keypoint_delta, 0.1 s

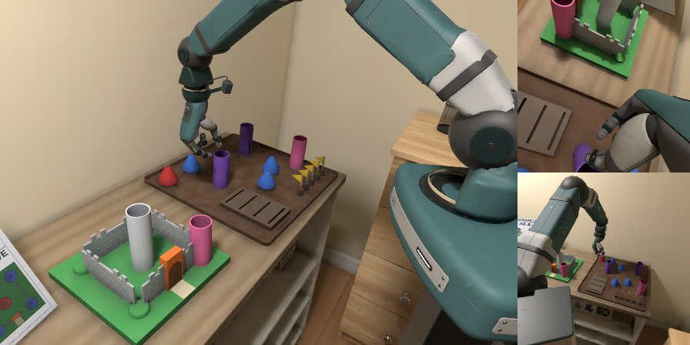R -81 413 795, 51 79 34, -63 61 -48, 9, tips 15 30 125, 16 64 126, 6 44 74. Base. Camera 557, 4 51 86, 100 -9 0

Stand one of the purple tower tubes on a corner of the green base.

R503508528491502507502496506t500500500i500500500m500500500 B500500500
